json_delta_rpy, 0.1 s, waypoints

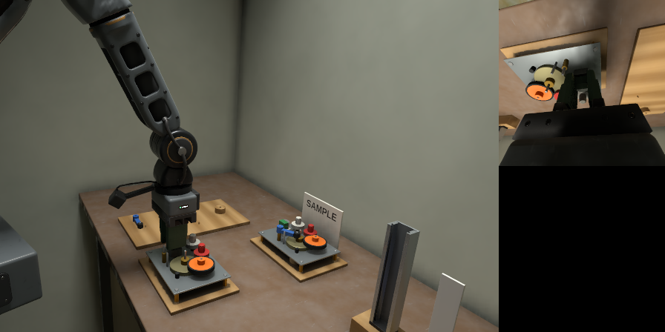R 415 -111 65, 0 0 -100, 25 97 0, 19. Base. Camera 22 -636 422, 72 62 -30, 67 -74 6

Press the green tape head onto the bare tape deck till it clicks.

{"arm": {"position": {"x": -0.1, "y": 0.1, "z": -1.6}, "grip": 0.00}, "base": {"forward": -0.7, "left": 0.0, "turn_left": 0.0}}
